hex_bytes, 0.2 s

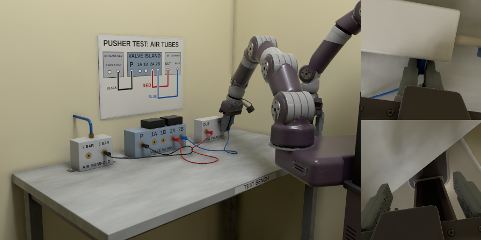R 464 300 1363, 0 100 0, 97 0 23, 94. L 203 336 1648, -21 95 24, 75 0 66, 14. Base. Camera 393, 0 18 98, 100 -1 0

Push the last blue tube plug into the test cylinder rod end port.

7FA8017FE800800800000808802800800800800FFF800800800
